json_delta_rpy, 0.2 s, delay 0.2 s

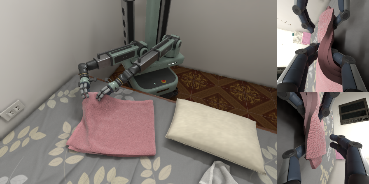R 416 -677 111, 96 -8 -25, 23 -19 95, 38, tips 0 -30 145, 12 26 146, -12 26 146. L 442 -609 103, 32 -91 -26, -31 16 -94, 4, tips 0 15 147, 12 -6 148, -12 -6 147. Camera 1068 -612 775, -63 28 -73, 39 92 1

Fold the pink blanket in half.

{"right": {"position": {"x": 0.6, "y": 0.5, "z": -5.3}, "rotation": {"roll": -2.6, "pitch": 1.0, "yaw": 0.5}, "grip": 0.32}, "left": {"position": {"x": -0.6, "y": 0.4, "z": -6.2}, "rotation": {"roll": 1.8, "pitch": -3.4, "yaw": -1.0}, "grip": 0.00}}
